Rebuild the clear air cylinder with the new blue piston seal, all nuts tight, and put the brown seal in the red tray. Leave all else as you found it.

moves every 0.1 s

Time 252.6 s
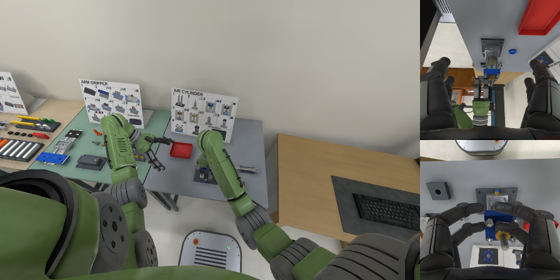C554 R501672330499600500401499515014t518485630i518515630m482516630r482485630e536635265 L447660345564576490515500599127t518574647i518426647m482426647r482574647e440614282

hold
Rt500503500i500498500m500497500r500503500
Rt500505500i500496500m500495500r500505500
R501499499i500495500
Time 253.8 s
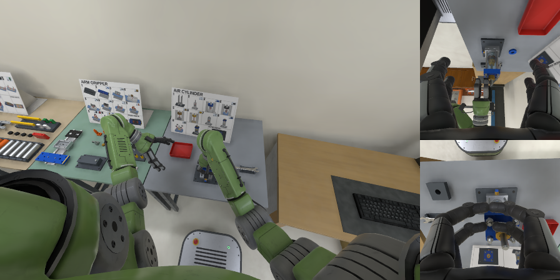C554 R501672330499600500401499515000t518492630i518505630m482511630r482487630e536635265 L447660345564576490515500599127t518574647i518426647m482426647r482574647e440614282

Rt500515489i500478482m500477484r500523484
Rr500524484
Rt500514490i500478483m500476483r500525483
R501499498500497500500m500476482r500525482
R503500499500483500500t500515489i500477482m500475482r500526482
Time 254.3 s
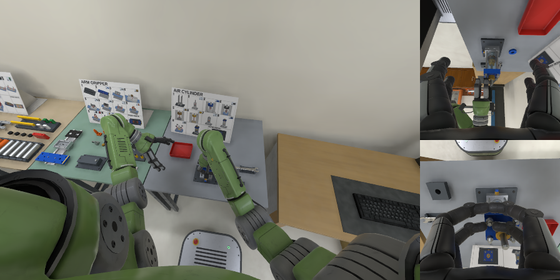C554 R501672330499600500401499515000t518494629i518504629m482511630r482487630e536634265 L447660345564576490515500599127t518574647i518426647m482426647r482574647e440614282

R506500499500467500500i500477481m500474481r500526481
R507500499501458500500t500515488i500476480m500474480r500527480
R507500500500455499500t500516488m500473479r500528479
R508500500500455499500t500516487i500475479m500472477r500528478
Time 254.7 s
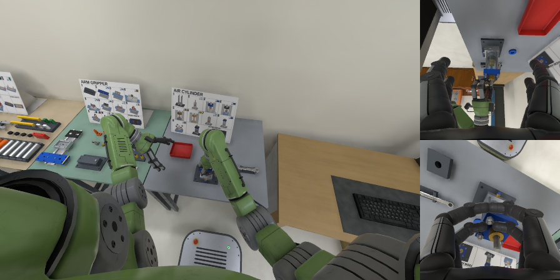C554 R503672330499600500408500462000t518494629i518504629m482511631r482488631e537633264 L447660345564576490515500599127t518574647i518426647m482426647r482574647e440614281

R508500500500455500500t500517487i500475478m500472476r500528477
R508500500500456500500i500474477r500528477
R508500500501456500500t500517486m500471475
R509500501501456500500t500519486i500472476m500472476r500525480
